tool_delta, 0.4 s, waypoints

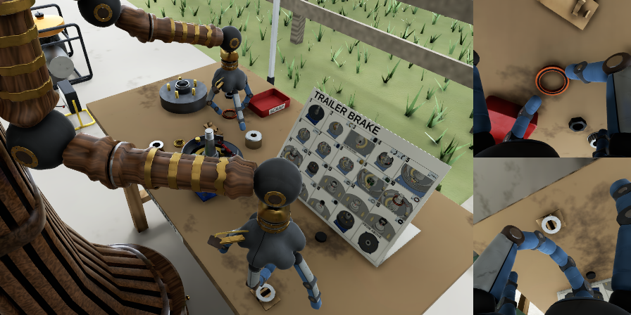R 69 701 412, 0 100 0, 56 0 83, 0, tips 0 -5 162, 116 0 177, 0 8 162, -115 0 177. L -22 773 1151, 0 100 0, -94 0 -34, 61, tips 0 41 172, 144 0 159, 0 -40 172, -146 0 157. Base. Camera 797, 0 66 75, 100 0 0

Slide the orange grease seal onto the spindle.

R500500500t500513488i500500500m500478481r500500500 L500500515500500500499t500500500i502500498m500500500r500500500 B500500500
